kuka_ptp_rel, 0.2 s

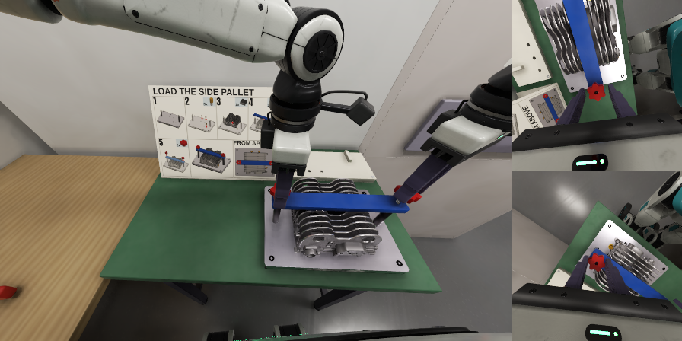R joints 119 77 -98 121 -74 104 -156, 345 -345 174, 0 0 -100, -37 93 0, 40. L joints 127 -3 -110 88 130 -73 156, 375 -76 163, 0 0 -100, -98 21 0, 57. Torso joints 330. Base. Head -4 46. Camera 150 -6 461, 70 -5 -72, -7 -100 0

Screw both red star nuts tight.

R: PTP_REL {A1 -0.66, A2 0.22, A3 -0.26, A4 0.07, A5 -0.70, A6 -0.63, A7 -0.32}
R: GRIP(30.5)
